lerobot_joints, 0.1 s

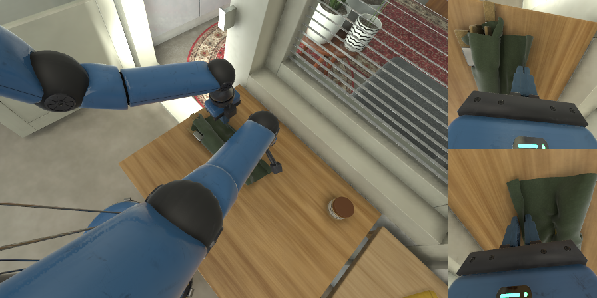R joints -16 34 35 -4 -57 -70, 619 -77 17, 21 0 -98, -98 4 -21, 15. L joints -16 28 52 -2 -69 -77, 610 77 53, 19 -1 -98, 98 -5 19, 2. Torso joints 785. Base. Camera 293 -200 679, 35 27 -90, 76 -65 9
{"right_j1.pos": -15.8, "right_j2.pos": 33.7, "right_j3.pos": 34.6, "right_j4.pos": -4.0, "right_j5.pos": -57.0, "right_j6.pos": -70.1, "right_grip.pos": 16, "left_j1.pos": -15.6, "left_j2.pos": 27.7, "left_j3.pos": 52.1, "left_j4.pos": -2.5, "left_j5.pos": -69.3, "left_j6.pos": -76.7, "left_grip.pos": 2, "t1.pos": 785.1, "forward.pos": 0.0, "left.pos": 0.0, "turn_left.pos": 0.0}

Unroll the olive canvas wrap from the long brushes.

{"right_j1.pos": -15.8, "right_j2.pos": 34.5, "right_j3.pos": 33.1, "right_j4.pos": -4.0, "right_j5.pos": -56.3, "right_j6.pos": -70.0, "right_grip.pos": 10, "left_j1.pos": -15.6, "left_j2.pos": 27.6, "left_j3.pos": 52.2, "left_j4.pos": -2.5, "left_j5.pos": -69.3, "left_j6.pos": -76.7, "left_grip.pos": 0, "t1.pos": 785.1, "forward.pos": 0.0, "left.pos": 0.0, "turn_left.pos": 0.0}
